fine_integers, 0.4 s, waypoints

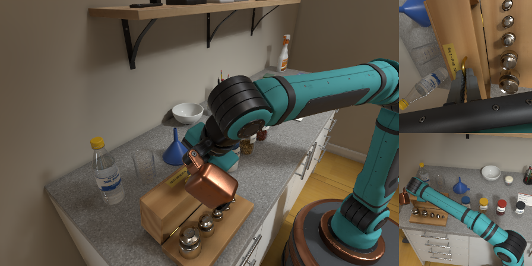R 474 630 172, 46 0 -89, -89 0 -46, 6. Camera 212 925 530, 54 -65 -53, -78 -63 -1
47419,62965,17174,-19515,19574,-4797,568

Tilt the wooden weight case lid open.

52310,62858,16534,-20330,20280,-3641,2167
